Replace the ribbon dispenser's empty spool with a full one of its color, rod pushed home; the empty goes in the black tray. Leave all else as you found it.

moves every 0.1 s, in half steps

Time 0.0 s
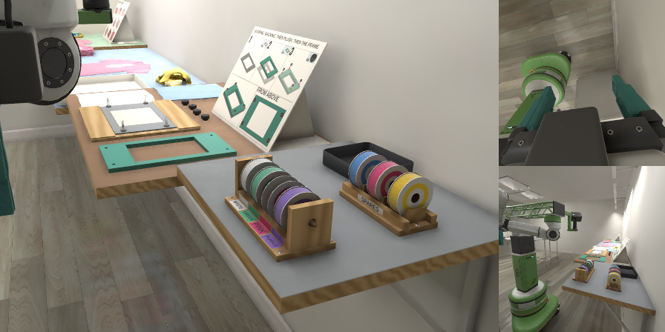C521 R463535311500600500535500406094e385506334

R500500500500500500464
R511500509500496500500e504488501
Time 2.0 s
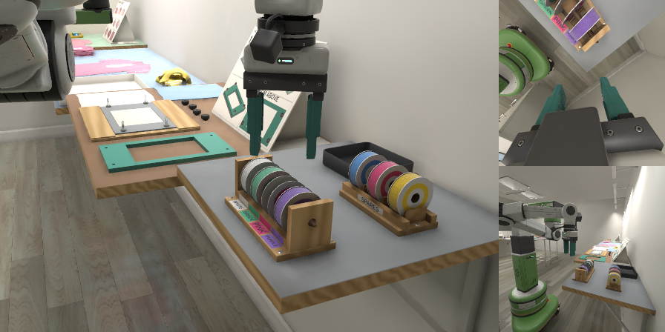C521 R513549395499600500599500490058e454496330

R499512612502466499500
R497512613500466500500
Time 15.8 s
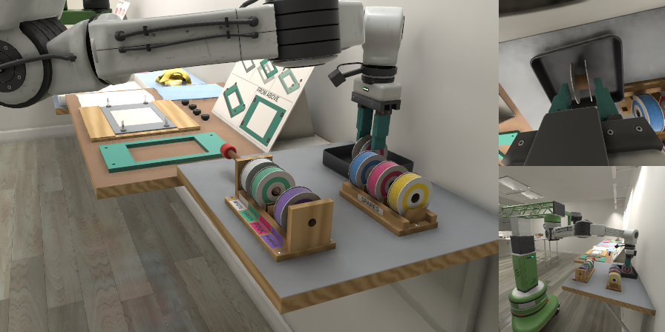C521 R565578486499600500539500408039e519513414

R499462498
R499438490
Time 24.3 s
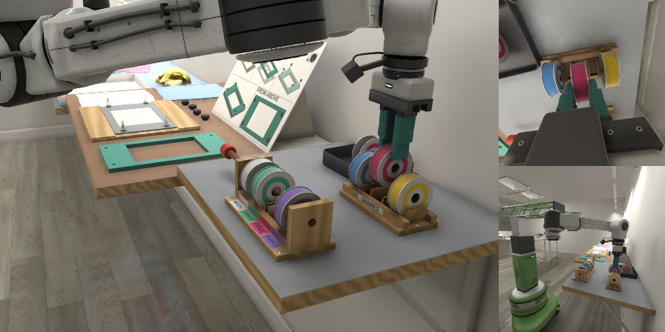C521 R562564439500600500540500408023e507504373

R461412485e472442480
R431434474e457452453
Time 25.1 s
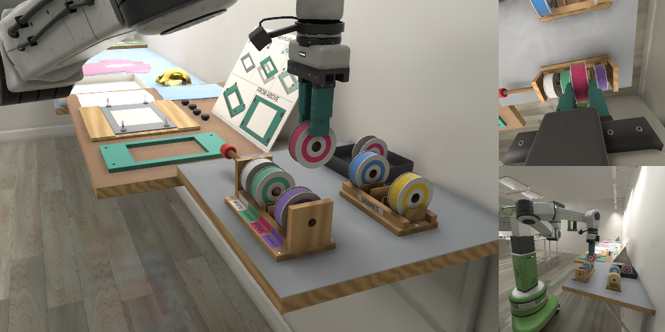C521 R524553426500600500539500408023e487494350

R431506474
R455506483
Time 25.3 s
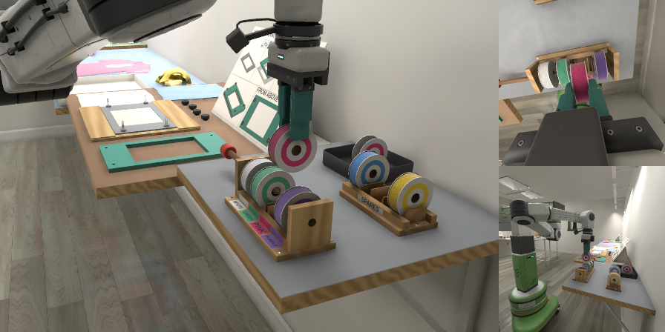C521 R518553423500600500539500408023e482495346

R479504492
hold
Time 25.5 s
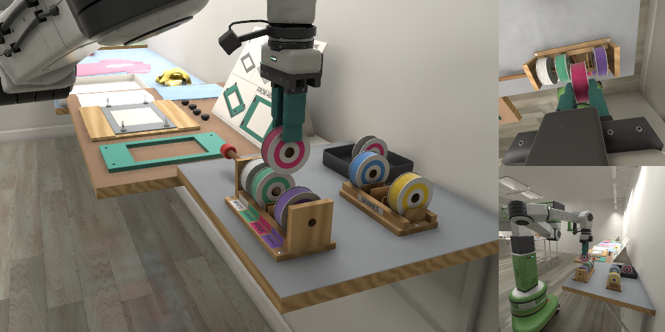C521 R516554423500600500539500408023e480496345

hold
hold
R501520502
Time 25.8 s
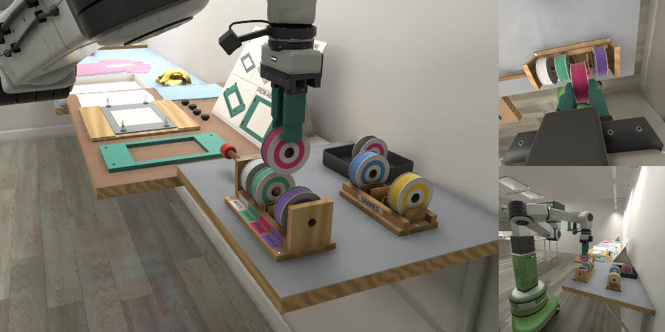C521 R516554423500600500539500408023e480496345

R503544503
R503562503
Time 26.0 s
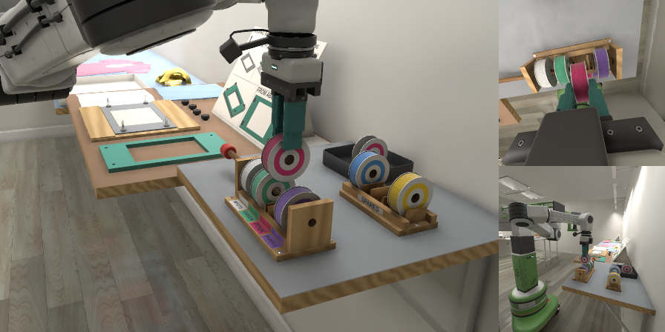C521 R517558423499600500539500408023e481498345

R503568501
R500560500
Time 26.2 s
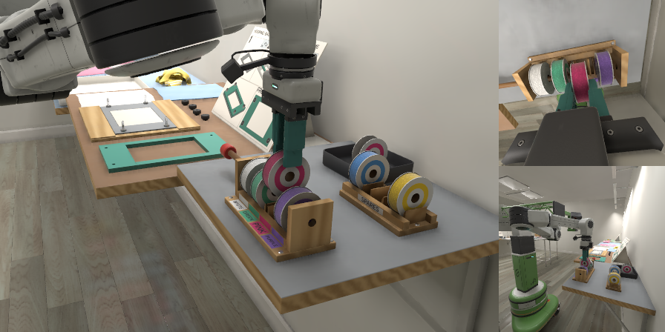C521 R517565423499600500539500408023e483503344

R499546498e502524493
R499534496e501514497
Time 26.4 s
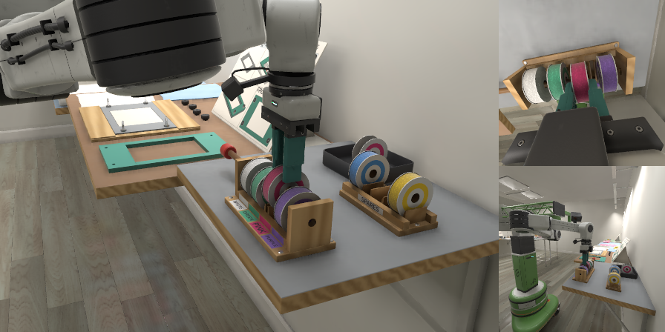C521 R517571423500600500539500408023e484506344

R499528498500500500515
R500516500500500500509
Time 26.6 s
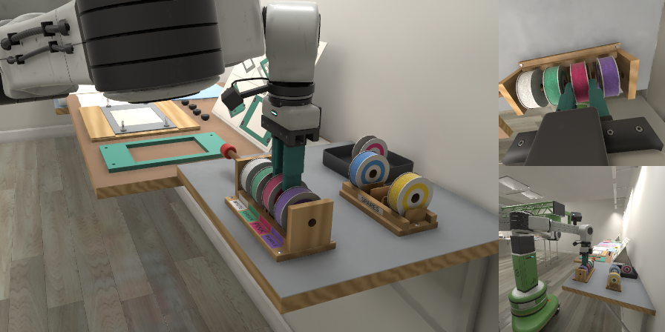C521 R517574423499600500539500408023e484507344

hold
hold
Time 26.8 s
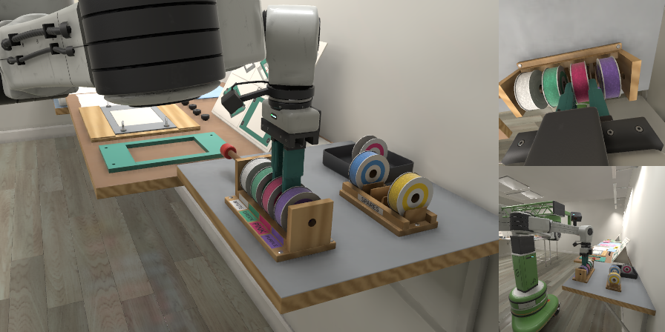C521 R517574423499600500539500408025e484508344

hold
hold
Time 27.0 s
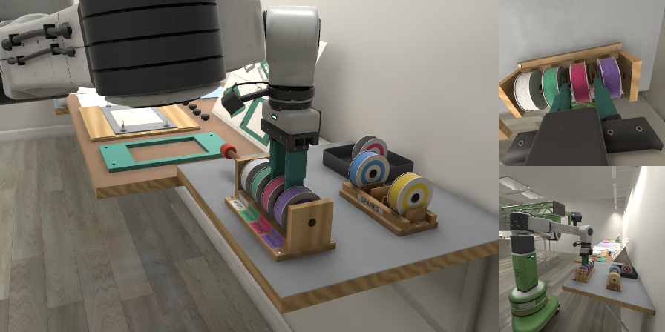C521 R517575423499600500539500408034e484508344

hold
hold
hold
R500500500
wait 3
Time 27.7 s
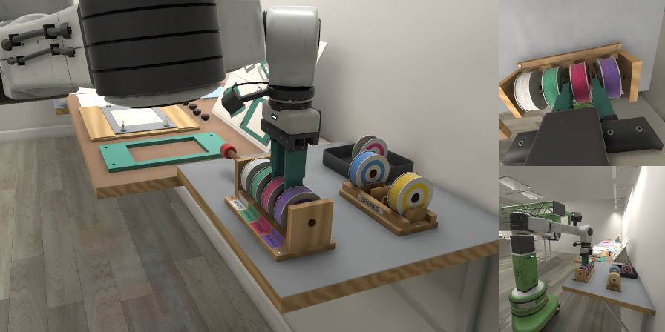C521 R517575423500600500539500408032e484508344

R500480500
R502460499500498500500
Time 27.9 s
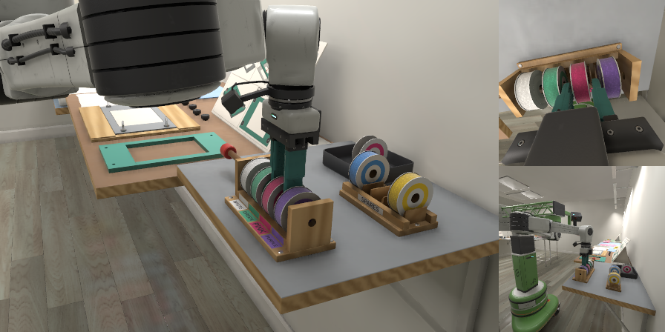C521 R517573423499600500539500408032e484507344

R501450502500488500500
R498450507500476500500
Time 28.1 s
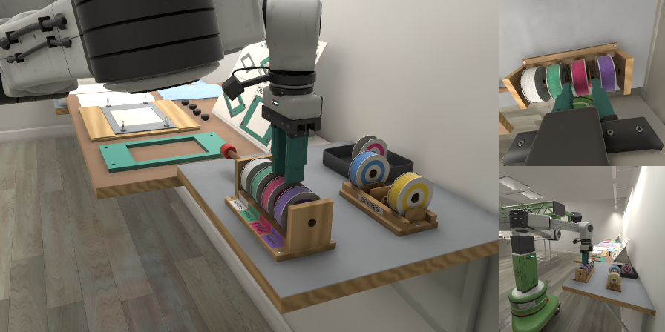C521 R517568423500600500543500410032e483504344

R492454515500468500500
R487462525500462500514
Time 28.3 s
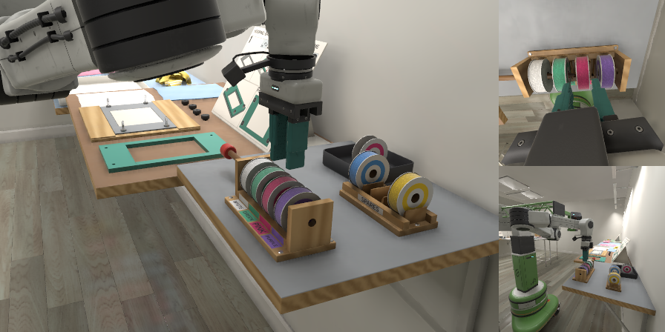C521 R517563424500600500553500415032e483502345

R481474538500460500500e520484523
R476486548500460500500
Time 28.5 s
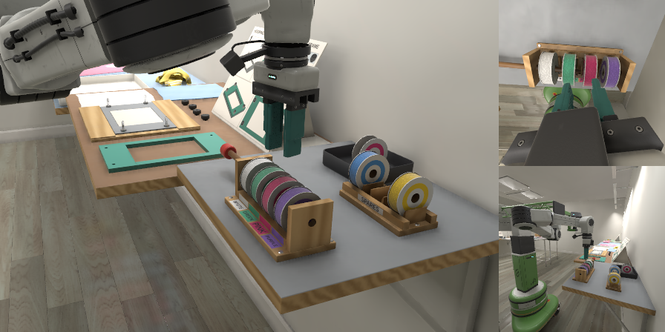C521 R515560428500600500565500424032e485501347

R472496556500462500500
R471502560498462501500
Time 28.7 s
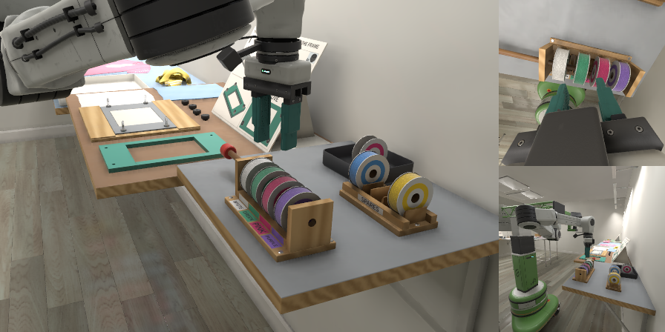C521 R512559434500600500575500434046e489500351

R471504566498462501500
R473504570500460500500
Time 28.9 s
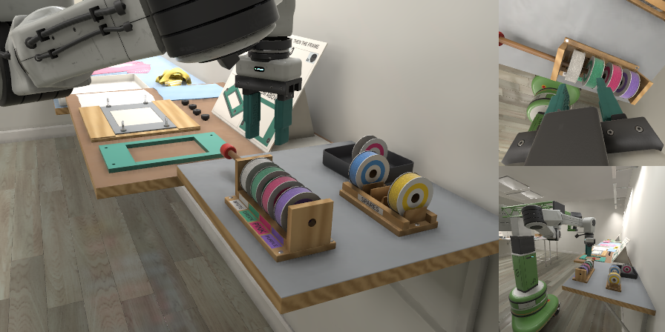C521 R509560441500600499583499445046e495501356

R474504568500460500500e545498559
R473504564500462500500
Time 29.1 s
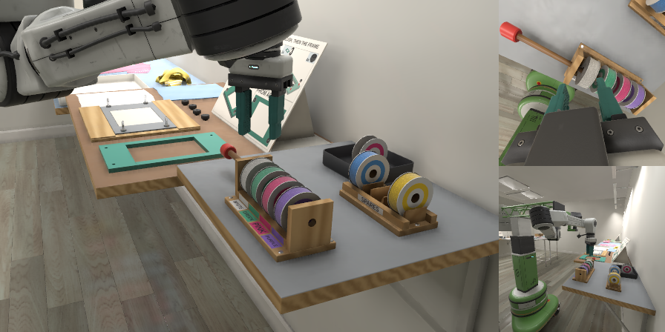C521 R506560448500600499591499458046e500501363

R474504561500462500500
R475504559500460500500
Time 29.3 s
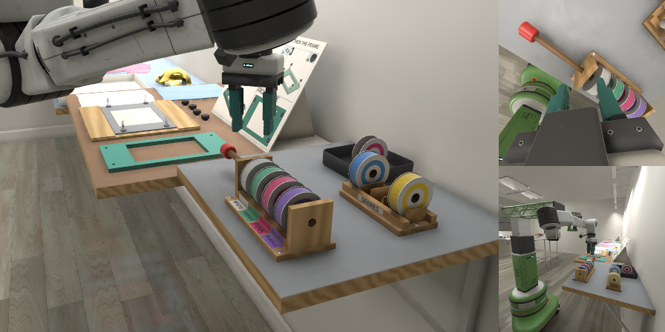C521 R503561454500600498596499471046e504501369

R475504559500460500500
R473506557500462500500
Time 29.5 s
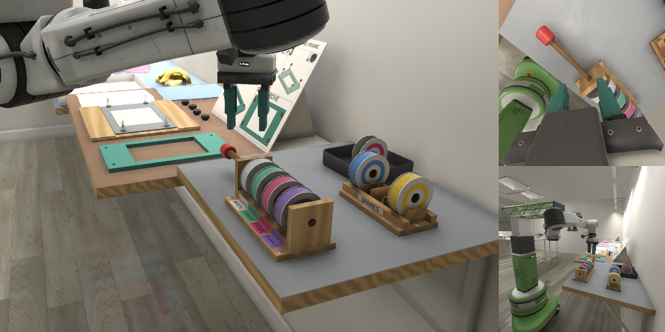C521 R501561461501600498599499486046e508502376

R474508555498462501500
R477510552498462501500e526506559
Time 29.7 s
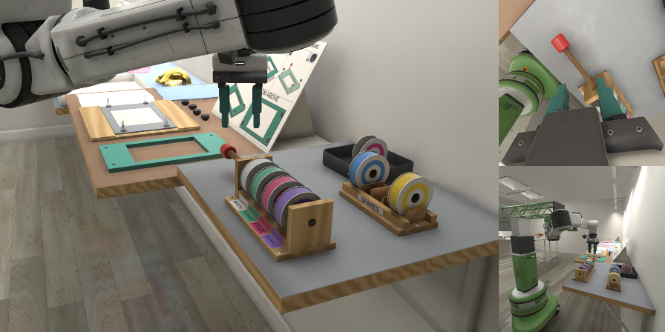C521 R498562466501600498600499499046e511503383

R479510551500462500500e521506558
R479510551500462500500e519508559
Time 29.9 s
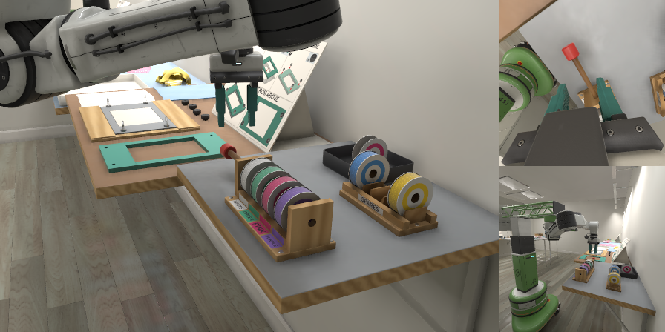C521 R496563472501600498599499513046e514503389

R480510549500464500500
R483508544500468500500
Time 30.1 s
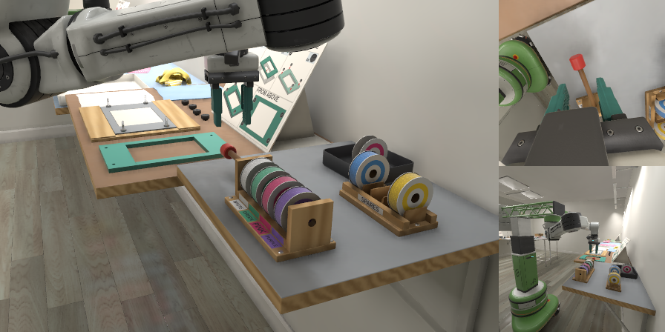C521 R494565477501600497596499527046e516504396

R487506532501476502500
R490504520501484502500
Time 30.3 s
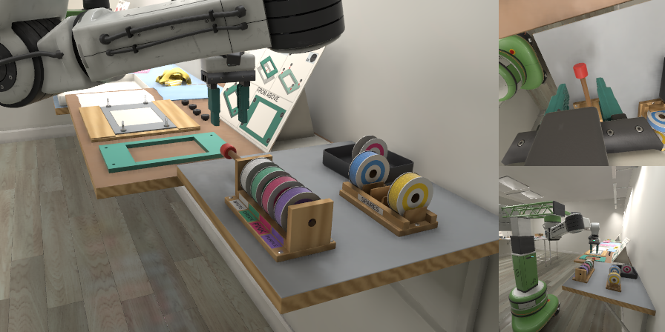C521 R492565481501600497593500536046e517505400

R494502508500492500500
hold
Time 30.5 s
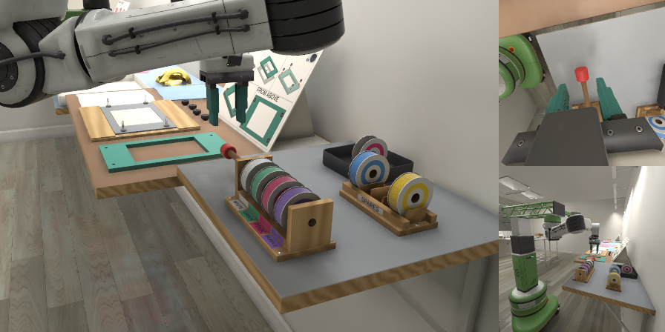C521 R492566482501600497592500539046e517506401

hold
R500522500
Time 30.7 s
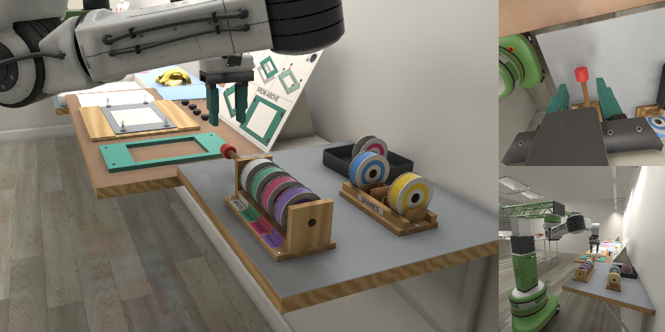C521 R492566482501600497592500539046e517506401

R500544500500502500500
R498562501
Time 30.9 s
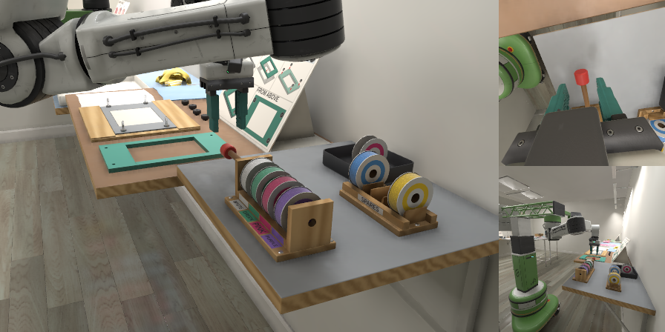C521 R492570482501600497592500539046e518509402

R496568499e506538504
R497560499
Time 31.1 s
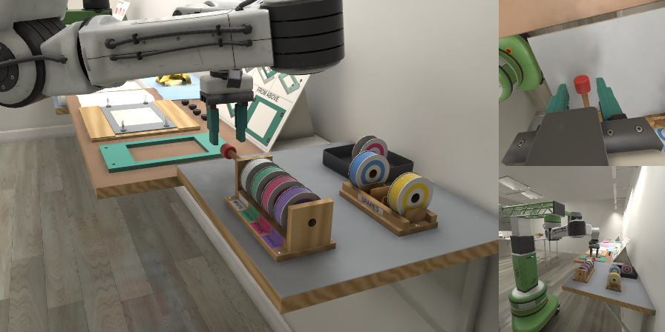C521 R492578482501600497592500539046e518513402

R499542498
R500522500
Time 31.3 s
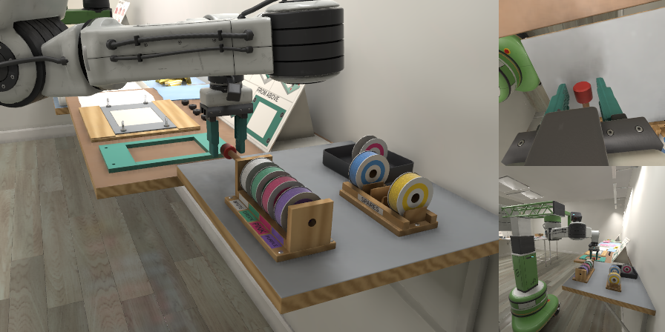C521 R492582482501600497592500539046e519516402

hold
hold
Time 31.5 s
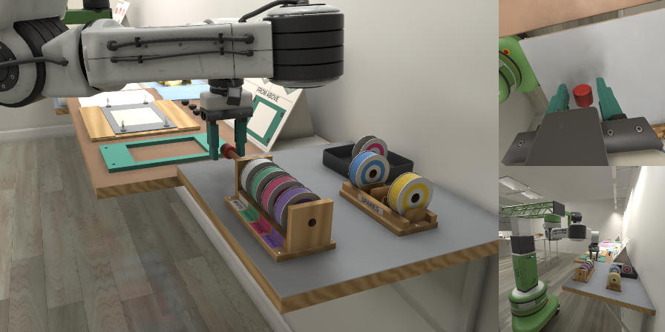C521 R491584482501600497592500539046e519517402

R502498499500500500467
hold
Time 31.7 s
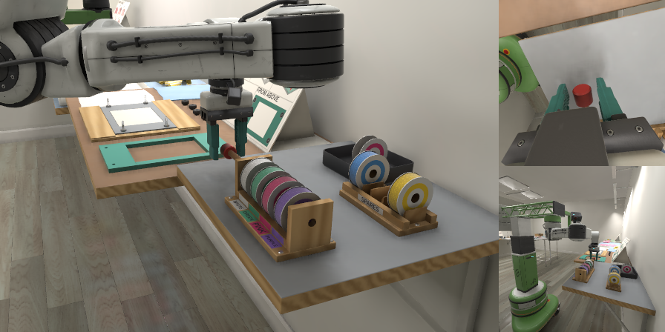C521 R492583482501600497592500539046e519517402

hold
hold
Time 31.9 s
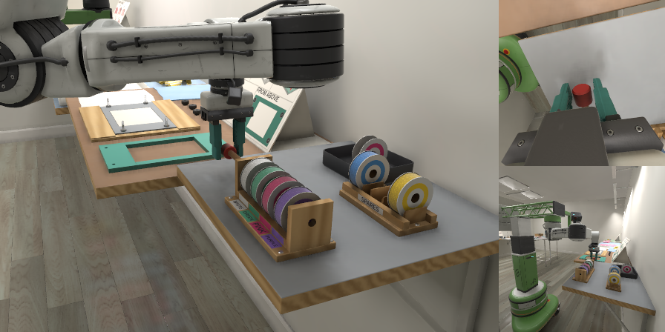C521 R492583482501600497592500539032e519517402

hold
hold
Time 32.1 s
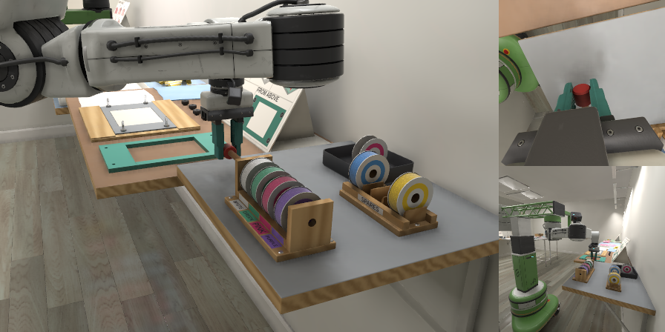C521 R492583482501600497592500539026e519517402

hold
hold
R504496488503500501500
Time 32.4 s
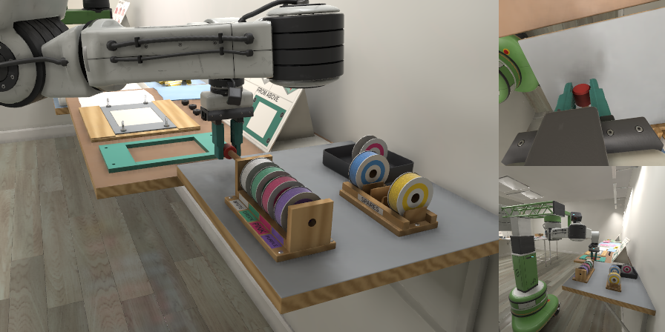C521 R492583482501600497592500539026e519517402

R510494473505498503500
R515494455
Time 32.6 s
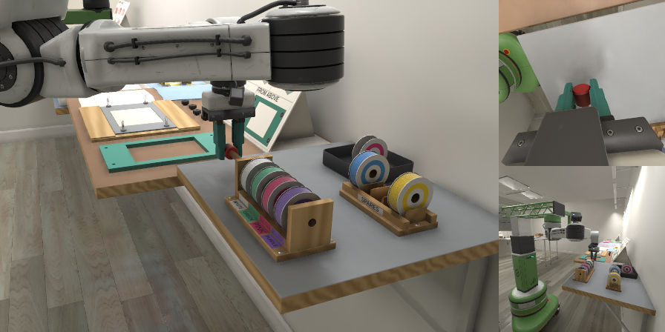C521 R493583479500600499592500539026e518517398

R522498444
R527500434e478496421
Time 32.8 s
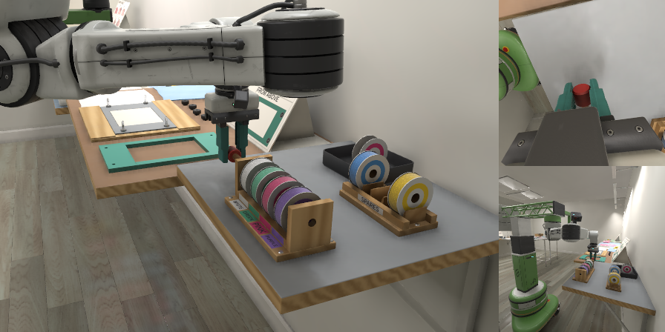C521 R495583474500600500592500539026e516517391

R530500431500500500500e473494423
R526498439e472494429
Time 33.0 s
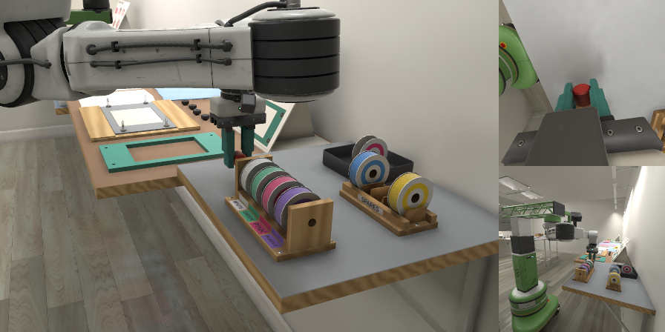C521 R498583466500600500592500539026e513517382

R520498451
R516498465
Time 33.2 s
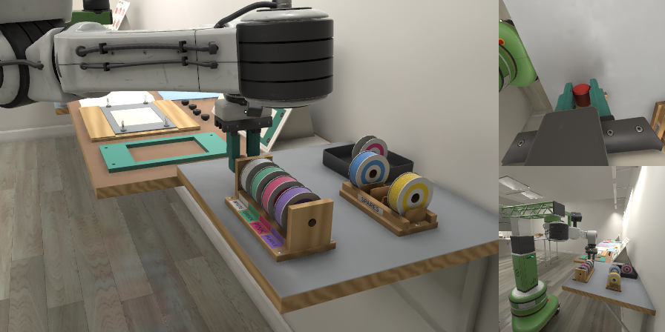C521 R500582461500600500592500540026e511516376

R514500472
R510500478
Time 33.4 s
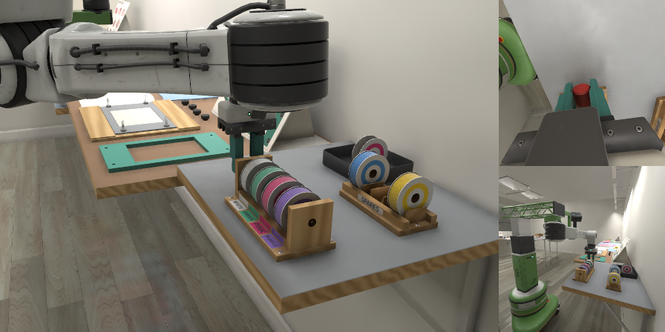C521 R502582458500600500592500539026e509517372

R507500483
R503500491
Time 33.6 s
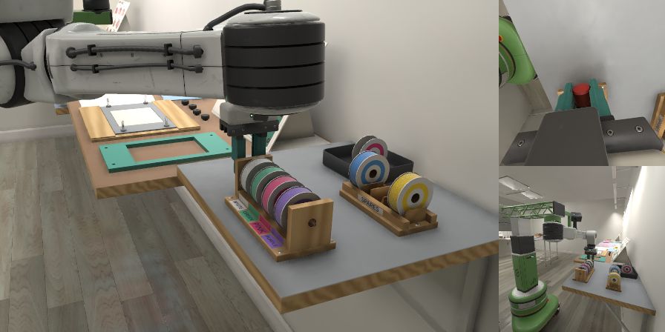C521 R502582456500600500592500539026e508517370

hold
hold
R500500500
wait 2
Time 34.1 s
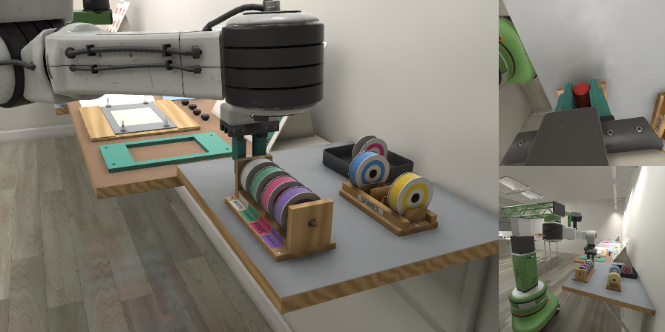C521 R503582456500600500592500539026e508517370

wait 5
R500500500500500500517
hold
hold
hold
